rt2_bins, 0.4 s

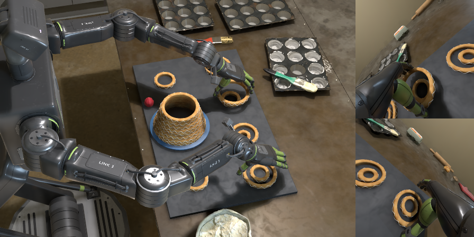R 689 -246 850, 3 0 -100, 99 10 3, 96, tips 15 -24 116, 21 118 116, 4 119 118, -12 119 114, -28 115 94. L 699 77 858, 3 0 -100, -99 10 -3, 96, tips 14 18 120, 21 -111 121, 4 -112 122, -13 -108 120, -28 -102 103. Base. Camera 202 -1134 2288, 15 62 -77, 97 -23 0

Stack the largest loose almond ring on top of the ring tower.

0 128 128 128 128 128 128 0 128 128 128 128 128 128 128 128 128 128 128 128 128 128 128 110 122 162 128 128 128 0 128 128 128 128 128 128 128 128 128 128 128 128 128 128 128 128 128 128
